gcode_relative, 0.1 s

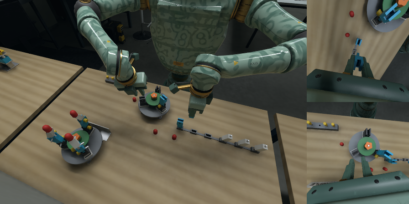R 470 -96 167, -33 9 -94, -25 95 18, 21. L 478 134 155, -4 -1 -100, -99 -10 4, 20. Base. Camera 825 109 615, -58 -23 -79, -35 94 -2

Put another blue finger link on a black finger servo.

T1 G91 G1 X-11.5 Y-10.9 Z-2.8 A2.5 B-6.1 C9.3 S21.1
T2 G91 G1 X-2.2 Y-16.7 Z13.4 A-0.2 B1.1 C2.5 S0.0
